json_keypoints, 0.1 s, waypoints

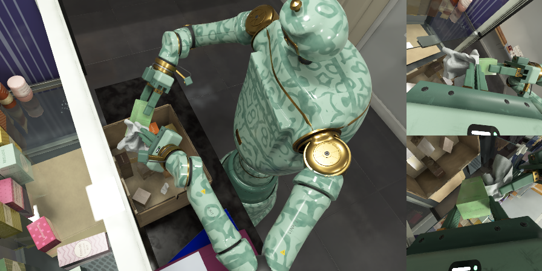R 468 -71 422, 54 57 -62, -21 80 56, 60. L 481 26 432, 43 -81 -39, -58 -58 57, 3. Base. Camera 487 457 1171, -20 -47 -86, -97 21 11
{"right": {"points": [403.2, -139.5, 495.8, 476.6, -103.0, 399.3, 459.6, -38.6, 444.1]}, "left": {"points": [428.7, 123.8, 478.5, 474.1, 19.5, 438.7, 487.3, 32.6, 425.8]}, "base": [0.0, 0.0, 0.000]}

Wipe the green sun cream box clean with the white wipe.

{"right": {"points": [405.2, -146.7, 497.8, 479.4, -104.3, 406.6, 467.6, -50.0, 449.1]}, "left": {"points": [429.6, 113.6, 478.0, 476.1, 8.6, 440.9, 490.9, 23.3, 426.5]}, "base": [-0.4, 0.2, 0.000]}
